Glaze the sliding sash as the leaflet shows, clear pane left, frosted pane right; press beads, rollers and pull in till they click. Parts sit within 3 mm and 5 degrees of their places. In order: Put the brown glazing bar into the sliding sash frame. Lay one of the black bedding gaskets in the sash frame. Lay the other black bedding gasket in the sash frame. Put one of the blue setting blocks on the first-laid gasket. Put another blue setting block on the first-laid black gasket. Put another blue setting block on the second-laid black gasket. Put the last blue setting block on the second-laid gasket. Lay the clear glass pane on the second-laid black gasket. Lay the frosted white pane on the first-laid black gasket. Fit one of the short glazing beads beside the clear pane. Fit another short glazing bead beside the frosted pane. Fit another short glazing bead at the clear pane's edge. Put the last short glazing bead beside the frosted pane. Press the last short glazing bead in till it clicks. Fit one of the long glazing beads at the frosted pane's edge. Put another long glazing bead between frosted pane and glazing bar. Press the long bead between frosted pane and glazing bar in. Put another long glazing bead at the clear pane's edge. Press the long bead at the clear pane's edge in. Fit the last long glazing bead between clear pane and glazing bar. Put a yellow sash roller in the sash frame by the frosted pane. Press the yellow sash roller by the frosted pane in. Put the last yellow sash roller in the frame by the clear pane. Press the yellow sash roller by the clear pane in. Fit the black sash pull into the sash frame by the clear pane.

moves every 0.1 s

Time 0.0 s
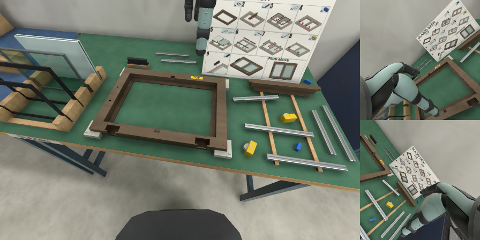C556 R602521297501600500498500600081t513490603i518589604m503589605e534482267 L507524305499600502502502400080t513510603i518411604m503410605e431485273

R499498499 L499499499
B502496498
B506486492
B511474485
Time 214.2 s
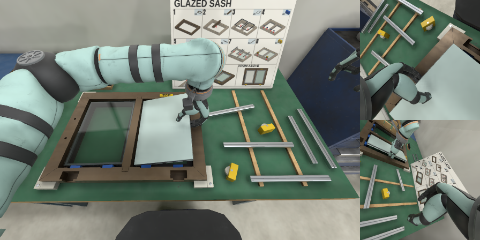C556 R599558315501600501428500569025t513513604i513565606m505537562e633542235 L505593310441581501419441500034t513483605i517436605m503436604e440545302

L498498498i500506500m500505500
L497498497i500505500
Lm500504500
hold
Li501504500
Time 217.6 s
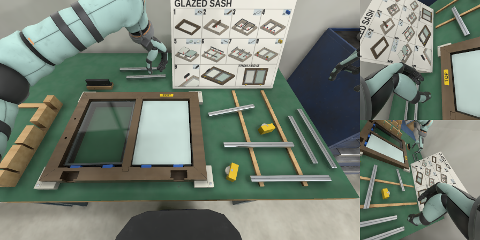C556 R599558315501600501428500569025t513513604i513565606m505537562e633542235 L479577354479597490435479427029t513482605i518440605m503439605e417544298

L473497535506483495500
L471498536506483495500
L472500535506483495500
L473500535506483495500
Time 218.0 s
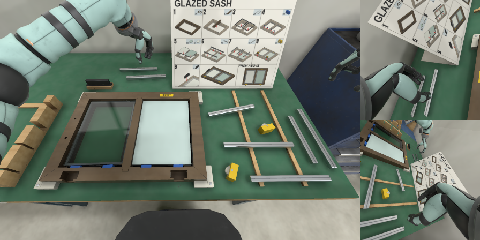C556 R599558315501600501428500569025t513513604i513565606m505537562e633542235 L469577369488599493452488413029t513482605i518440605m503439605e416545297

L474500533506484496500
L475501531506484496500
L477503530506483496500
L478507528505482496500
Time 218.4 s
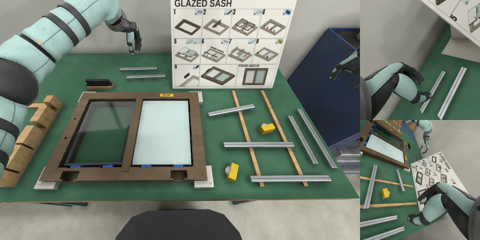C556 R599558315501600501428500569025t513513604i513565606m505537562e633542235 L457578386497600498479498402029t513482605i518440605m503439605e419546299

L484516521504483497500
L489524514504484498500
L495530508503487499500
L499532502501492500500
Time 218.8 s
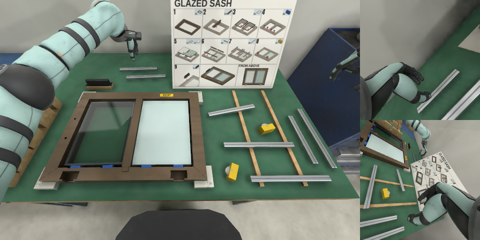C556 R599558315501600501428500569025t513513604i513565606m505537562e633542235 L453590393500600502501501400029t513482605i518440605m503439605e424550300

L499527499
L500519498501499500500
L500510497
hold
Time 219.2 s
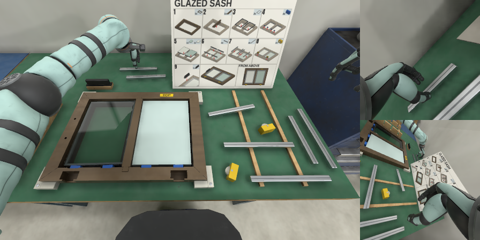C556 R599558315501600501428500569025t513513604i513565606m505537562e633542235 L453598392500600502503502400029t513482605i518440605m503439605e425555299

hold
hold
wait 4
L500504497500500501500
L501511497500499502500
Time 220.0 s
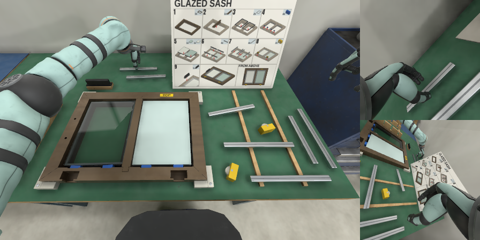C556 R599558315501600501428500569025t513513604i513565606m505537562e633542235 L454599392499600502503502400029t513482605i518440605m503439605e425555299

L501513497
L501511497500500501500t500497500i500502500m500503500
L501506498500500500500t500491500i500508500m500509500
L500500498500500498500t500488500i500511500m500512500
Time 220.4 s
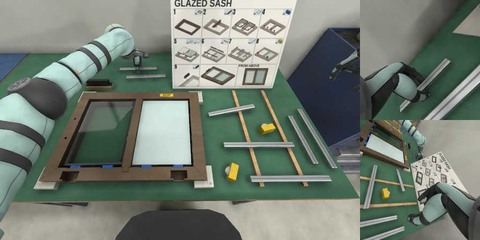C556 R599558315501600501428500569025t513513604i513565606m505537562e633542235 L454604392498600502503502400020t513477605i518444605m503444606e426558299

L499498498t500498500i500501500m500501500
Lt500493498i500504499m500502499
Lt501488496i499506498m500503498
L499496498t501484495i499510497m500507498
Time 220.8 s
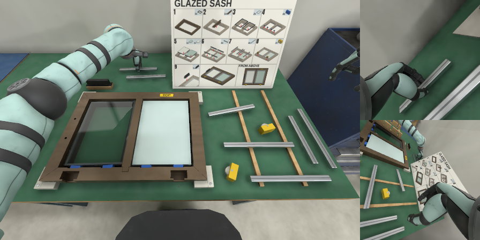C556 R599558315501600501428500569025t513513604i513565606m505537562e633542235 L454604392499600502503502400012t513472604i518447605m503447605e426558299

L499487497
L499477494t501487496i500509497
L497468484502501500500e476487496
L493465474503501500500e461486490
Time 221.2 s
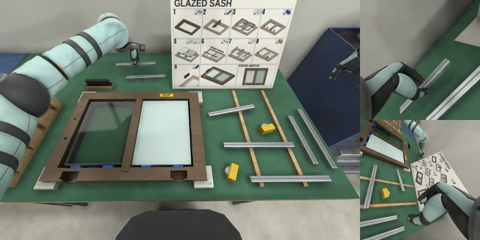C556 R599558315501600501428500569025t513513604i513565606m505537562e633542235 L454595389499600503503503400011t513472604i518448605m503448605e419554298

L489472464504501500500
L487481456504501500500
L486489452504501499500
L487496451504501499500
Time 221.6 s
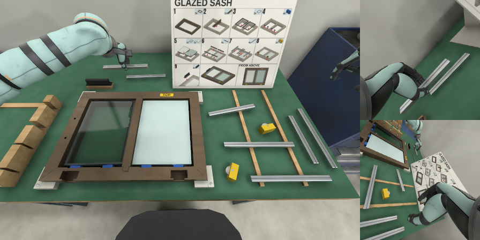C556 R599558314501600501428500569025t513513604i513565606m505537562e633542235 L448586369499599512501512401011t513472604i518448605m503448605e398551288

L488499450504501500500
L487500450505500500500
L487502452504500500500
L488505456504501500500
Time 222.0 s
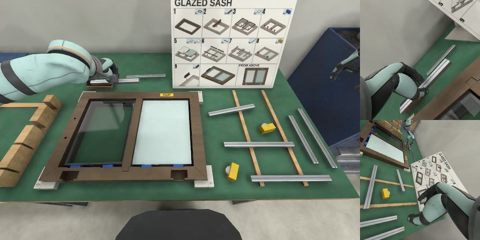C556 R599558315501600501428500569025t513513604i513565606m505537562e633542235 L443587348499598521501521402011t513472604i518448605m503448605e382550275

L490509463503501500500
L492512470502500500500
L494513481
L496511490500500500500
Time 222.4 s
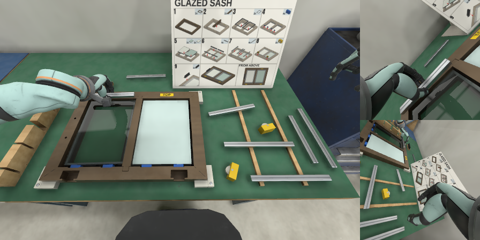C556 R599558315501600501428500569025t513513604i513565606m505537562e633542236 L440592338499597524500524403011t513472604i518448605m503448605e376550266

L498506495
hold
L500500499
L500499499
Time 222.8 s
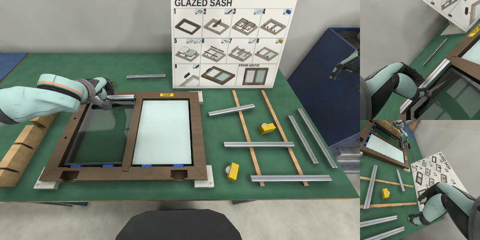C556 R599558315501600501428500569025t513513604i513565606m505537562e633542235 L440594337499597524500524403011t513472604i518448605m503448605e375551265

hold
hold
hold
L500499500
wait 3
